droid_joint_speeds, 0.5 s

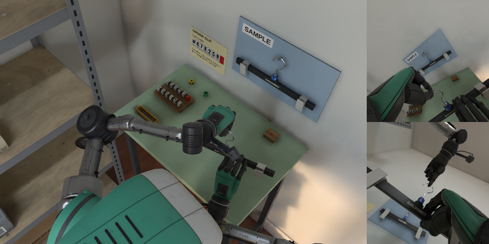R joints 80 34 -108 120 -68 -98 99, 503 -18 169, 100 4 3, -3 6 100, 18, tips 15 21 124, 20 55 126, 4 54 126, -13 54 122, -28 49 109. L joints 107 31 -65 119 50 -99 70, 503 16 287, 36 -3 -93, -93 8 -37, 0, tips 16 -40 125, 17 -54 126, 7 -45 63, -10 -43 56, -22 -42 51. Torso joints 196. Base. Camera -115 -176 1144, 54 29 -79, 48 -88 0

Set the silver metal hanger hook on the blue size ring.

[-0.01, -0.01, -0.01, -0.02, 0.00, 0.00, 0.00, 0.96, 0.000, 0.000, 0.000, 0.000, 0.000, 0.000, 0.000, 0.000, 0.000, 0.000, 0.000, 0.000, 0.000, 0.000, 0.000, 0.02, -0.09, 0.12, -0.61, 0.81, 0.10, -0.77, 0.99, -0.006, 0.032, 0.010, -0.005, -0.032, 0.012, 0.000, 0.000, 0.000, 0.000, 0.000, 0.000, 0.000, 0.000, 0.000, 0.004, 0.000, 0.000, 0.000]
